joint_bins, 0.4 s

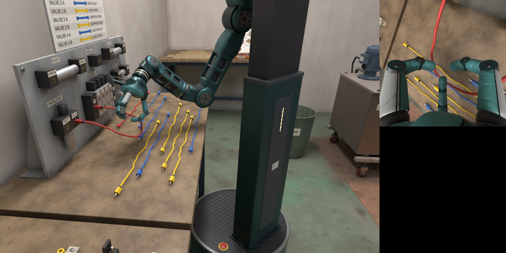R joints -69 20 111 53 -79 128, 132 509 925, -18 52 -84, 61 -61 -50, 32, tips 0 -25 137, 21 12 136, -21 12 136. Torso joints 610. Base. Camera -690 864 1290, 71 -56 -42, -62 -78 -2

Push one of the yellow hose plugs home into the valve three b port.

94 142 81 139 173 122 55 128 128 128 128 128 128 128 128 128 128 128 128 128
